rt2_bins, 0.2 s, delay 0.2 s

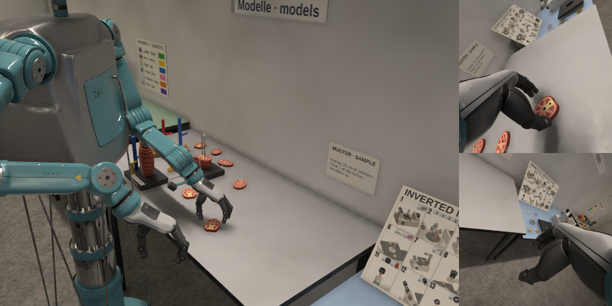R 367 -370 180, 1 0 -100, 100 0 1, 65, tips 15 7 125, 21 87 126, 4 87 125. L 428 2 38, 1 0 -100, -100 8 -1, 61, tips 15 -9 124, 21 -85 126, 4 -85 125. Base. Camera 590 -1065 750, -9 91 -41, 99 10 0

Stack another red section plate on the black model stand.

0 128 128 128 128 128 128 81 128 128 128 128 128 128 128 128 128 128 128 127 128 128 128 94 128 128 128 128 128 128 128 128 128 128 128 128
